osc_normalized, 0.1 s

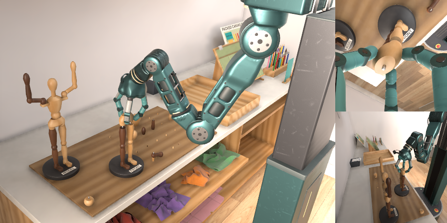R 417 183 229, 10 8 -99, -99 -13 -11, 37, tips 0 -32 152, 22 13 151, -20 12 151. Base. Camera -341 872 785, 57 -68 -46, -74 -67 6

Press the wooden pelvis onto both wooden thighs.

[-0.001, 0.001, -0.014, 0.000, 0.000, 0.000, 0.70, 0.000, 0.007, -0.006, 0.000, 0.000, 0.000, -0.006, -0.006, 0.000, 0.000, 0.000, 0.000]
